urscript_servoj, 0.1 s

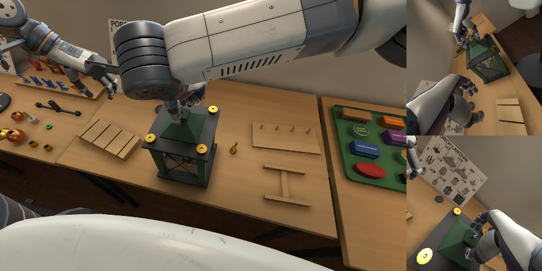R joints 113 -5 -94 107 76 -93 111, 398 137 1025, 0 -3 -100, 100 1 0, 48, tips 15 15 124, 24 78 125, 6 79 125, -10 41 65, -21 39 59. L joints 82 88 -73 103 124 -80 -60, 425 394 1003, 0 0 -100, -25 97 0, 44, tips 15 -17 124, 24 -77 125, 6 -76 125, -10 -40 66, -21 -39 59. Torso joints 647. Base. Head 14 55. Camera 120 17 1348, 56 14 -82, 24 -97 0
servoj([1.9765, -0.0890, -1.6362, 1.8736, 1.3331, -1.6220, 1.9380]) # right
rq_move(127) # right
set_thumb([0.015, 0.015, 0.124]) # right
set_index([0.024, 0.078, 0.125]) # right
set_middle([0.006, 0.079, 0.125]) # right
set_ring([-0.010, 0.041, 0.065]) # right
set_little([-0.021, 0.039, 0.059]) # right
servoj([1.4243, 1.5278, -1.2671, 1.7979, 2.1574, -1.3975, -1.0541]) # left
rq_move(139) # left
set_thumb([0.015, -0.017, 0.124]) # left
set_index([0.024, -0.077, 0.125]) # left
set_middle([0.006, -0.076, 0.125]) # left
set_ring([-0.010, -0.040, 0.066]) # left
set_little([-0.021, -0.039, 0.059]) # left
set_torso([0.647])
set_base([0.000, 0.000, 0.0000])
set_head([0.2398, 0.9610])

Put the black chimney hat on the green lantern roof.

servoj([1.9804, -0.0875, -1.6306, 1.8719, 1.3379, -1.6250, 1.9339]) # right
rq_move(126) # right
set_ring([-0.010, 0.040, 0.066]) # right
servoj([1.4284, 1.5265, -1.2621, 1.7968, 2.1583, -1.4048, -1.0490]) # left
set_ring([-0.010, -0.040, 0.065]) # left
set_little([-0.021, -0.040, 0.059]) # left
set_base([0.000, 0.000, -0.0001])
